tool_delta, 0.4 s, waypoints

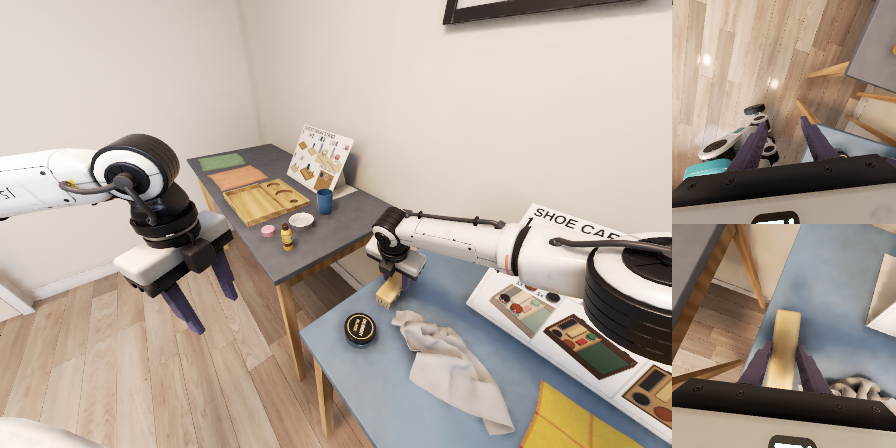R 170 493 425, 24 93 29, 77 0 -64, 45. L -215 350 238, 0 100 0, 43 0 90, 61. Base. Head 20 35. Camera 532, 0 57 82, 100 0 0

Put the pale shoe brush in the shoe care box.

R514508459501500500486 L501500500 B500500500 E495499
